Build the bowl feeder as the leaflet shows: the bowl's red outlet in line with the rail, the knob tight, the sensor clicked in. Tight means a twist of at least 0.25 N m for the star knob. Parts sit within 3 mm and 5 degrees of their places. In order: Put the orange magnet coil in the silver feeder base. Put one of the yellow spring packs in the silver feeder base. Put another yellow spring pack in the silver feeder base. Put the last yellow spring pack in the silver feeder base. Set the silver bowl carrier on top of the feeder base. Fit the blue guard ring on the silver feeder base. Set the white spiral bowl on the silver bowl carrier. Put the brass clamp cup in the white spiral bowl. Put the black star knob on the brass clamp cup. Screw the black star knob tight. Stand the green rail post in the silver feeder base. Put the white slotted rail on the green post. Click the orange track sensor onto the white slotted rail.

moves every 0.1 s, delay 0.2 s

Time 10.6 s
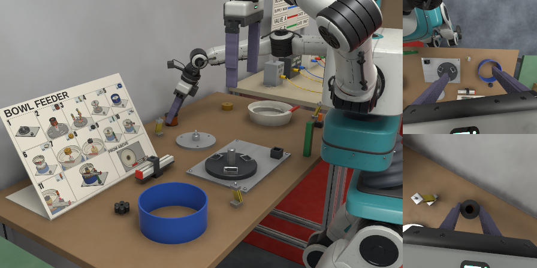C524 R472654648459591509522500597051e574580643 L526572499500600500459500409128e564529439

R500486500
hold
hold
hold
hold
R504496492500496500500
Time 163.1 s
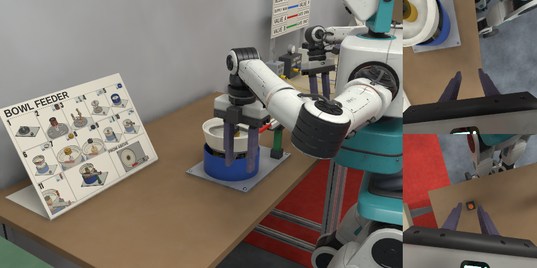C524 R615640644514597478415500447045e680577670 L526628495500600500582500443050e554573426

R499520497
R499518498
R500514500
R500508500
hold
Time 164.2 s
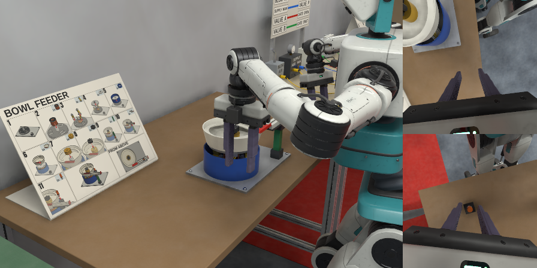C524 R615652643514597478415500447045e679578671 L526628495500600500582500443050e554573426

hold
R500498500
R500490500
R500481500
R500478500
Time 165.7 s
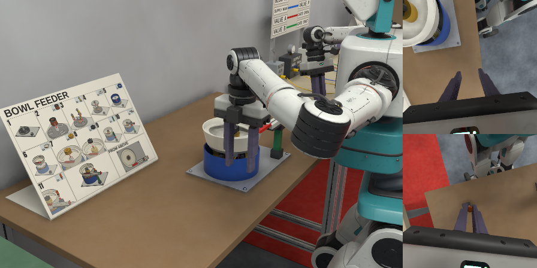C524 R613639640514597478415500447013e676577672 L526628495500600500582500443050e554573426

R471471463499502500500e450488509
R471470463499502500500e447486505
R471470463499502500500
R471470463499502500500
R471471463499502501500 L500501500
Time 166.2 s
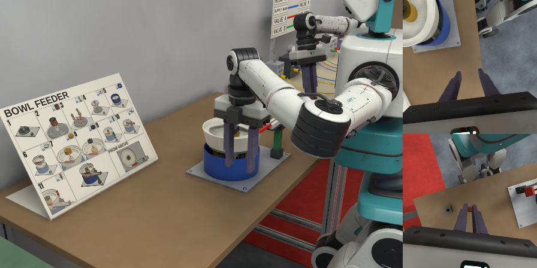C524 R598624621513597478413501450013e650572677 L526628495500600500582500443050e554573426

R470473462499502501500e450478485
R469476461499502500500e451478481
R467481459499502500500e452480477
R467487458499503501500
R468493459
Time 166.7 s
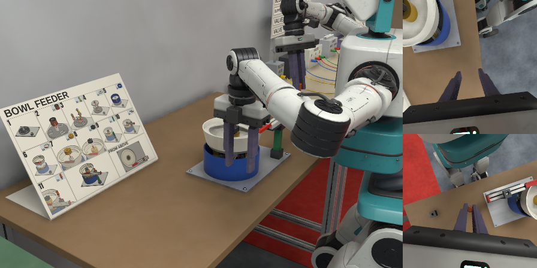C524 R582609600513597478412501453013e621561671 L526628496500600500582500443050e554573426

R470496463500502501500
R477499472500502501500
R484500481
R492501492
hold
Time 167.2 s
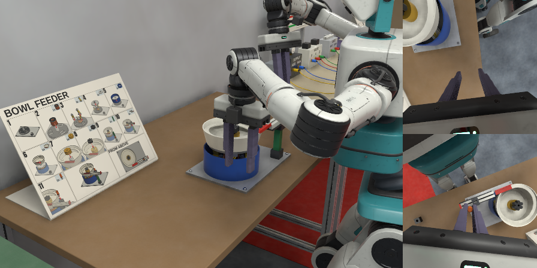C524 R566605580512597478410501456013e599554656 L526628495500600500582500443050e554573426

R500500500
hold
R501500499
R502503495
R503507491
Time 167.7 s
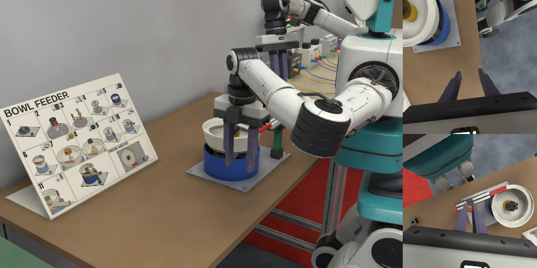C524 R564605577511597477410500457013e597554654 L526628496500600500582500443050e554573426

R503508491
R502508494499500500500
R501509498
R500509500
R500508500
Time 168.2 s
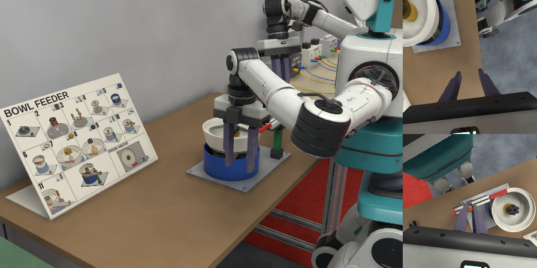C524 R565608574511597477410500457013e596555653 L526628495500600500582500443050e554573426

R500508500e500500500
R500508500
R500507500
R500508500
R500507500
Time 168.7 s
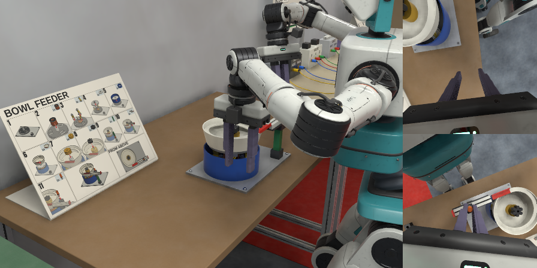C524 R565613574511596476410500457013e596557654 L526628496500600500582500443050e554572426

hold
hold
R500503500
R500500500
R500498500
R500496500
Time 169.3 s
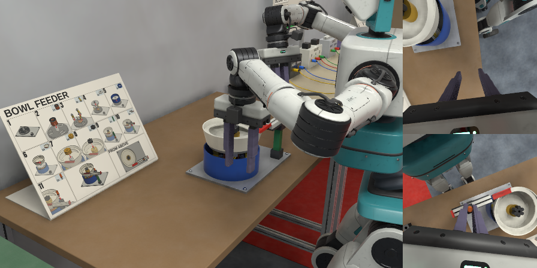C524 R565614574511596476410500457013e596557654 L526628495500600500582500443050e554573426

hold
hold
hold
R500502500
R500504500500500500522
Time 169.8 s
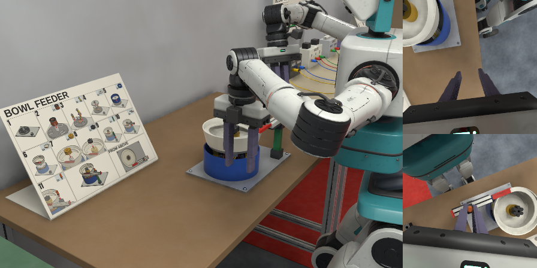C524 R565613574511596476410500457013e596557654 L526628495500600500582500443050e554573426

hold
hold
hold
hold
hold
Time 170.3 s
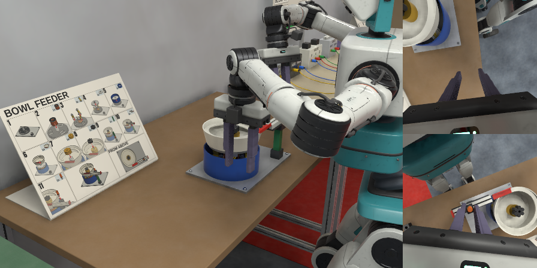C524 R565614574511597476410500457034e595558654 L526628496500600500582500443050e554572426

R501499500
R501490500
R499480501500500500540
R497470508500500500540
R495464518500500500540
R491465529500500500534
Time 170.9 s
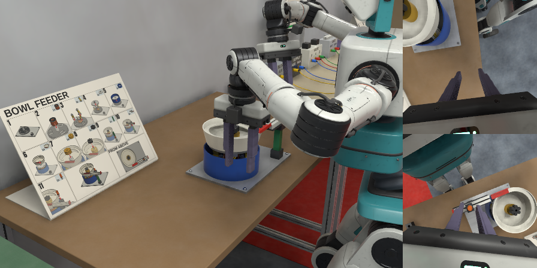C524 R565608574511596476410500457036e596556654 L526628495500600500582500443050e554573426

R489470534
R491478529e511492505
R495486519
R498493509
hold
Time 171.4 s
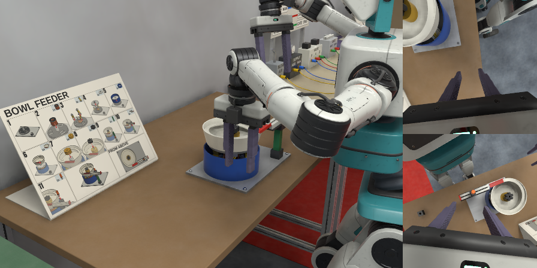C524 R560592589511596476410500457080e602551657 L526628496500600500582500443050e554573426

hold
hold
hold
hold
hold
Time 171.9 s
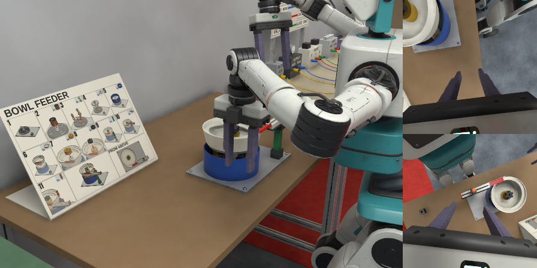C524 R560591590511596476410500457080e603550657 L526628496500600500582500443050e554573426

hold
hold
hold
hold
hold
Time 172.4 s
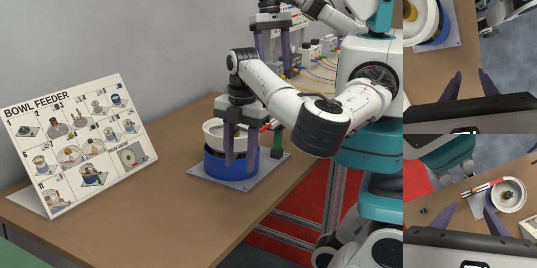C524 R560591590511596476410500457080e603550657 L526628496500600500582500443050e554573426

done
